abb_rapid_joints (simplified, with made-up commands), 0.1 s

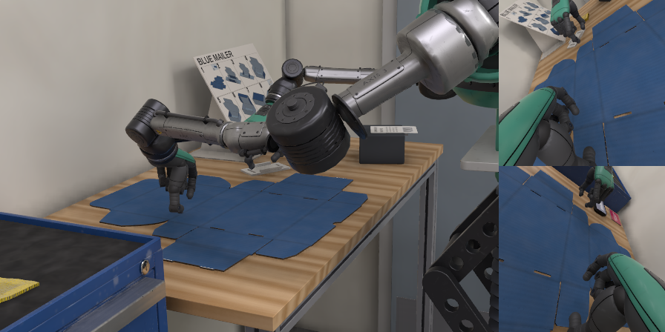R joints 46 32 -41 71 81 -68 -56, 553 -147 54, 2 7 -100, 32 94 7, 35, tips 16 14 110, 15 84 118, 6 43 74, -10 40 66, -21 39 60. L joints 52 33 -48 62 91 -68 -66, 566 166 52, 2 -8 -100, -25 96 -8, 33, tips 16 -14 111, 16 -81 111, 6 -43 75, -10 -40 66, -22 -39 60. Torso joints 350. Base. Camera -150 1273 484, 45 -86 -26, -89 -45 -3
T_ROB_R: MoveAbsJ [45.5,32.1,-40.8,71.4,81.1,-68.0,-55.9], v10, fine, tool0;
T_ROB_R: g_MoveTo 34.5;
T_ROB_R: Set_thumb [16.2,14.0,110.1];
T_ROB_R: Set_index [15.3,83.6,118.1];
T_ROB_R: Set_middle [6.1,43.4,74.0];
T_ROB_R: Set_ring [-10.0,40.1,66.4];
T_ROB_R: Set_little [-21.4,39.0,59.7];
T_ROB_L: MoveAbsJ [52.1,32.9,-47.8,62.2,90.9,-68.4,-65.8], v10, fine, tool0;
T_ROB_L: g_MoveTo 33.4;
T_ROB_L: Set_thumb [16.3,-13.5,111.1];
T_ROB_L: Set_index [15.6,-80.6,111.4];
T_ROB_L: Set_middle [6.2,-43.3,74.5];
T_ROB_L: Set_ring [-10.1,-40.2,66.3];
T_ROB_L: Set_little [-21.6,-38.9,59.9];
Set_torso [349.5];
Set_base [0.0,0.0,0.0];

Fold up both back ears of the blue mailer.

T_ROB_R: MoveAbsJ [49.2,30.4,-40.5,64.1,84.1,-72.7,-64.5], v300, fine, tool0;
T_ROB_R: g_MoveTo 28.5;
T_ROB_R: Set_thumb [15.5,19.5,107.2];
T_ROB_R: Set_index [15.3,77.5,115.4];
T_ROB_R: Set_middle [6.1,43.4,73.0];
T_ROB_R: Set_ring [-10.0,40.1,65.4];
T_ROB_R: Set_little [-21.3,38.9,58.7];
T_ROB_L: MoveAbsJ [57.7,28.6,-47.3,48.4,93.2,-75.9,-78.6], v600, fine, tool0;
T_ROB_L: g_MoveTo 30.2;
T_ROB_L: Set_thumb [15.6,-16.5,109.3];
T_ROB_L: Set_index [15.7,-77.2,109.6];
T_ROB_L: Set_middle [6.4,-43.3,74.2];
T_ROB_L: Set_ring [-10.2,-40.3,66.1];
T_ROB_L: Set_little [-21.0,-38.9,59.4];
Set_base [0.2,0.1,0.0];
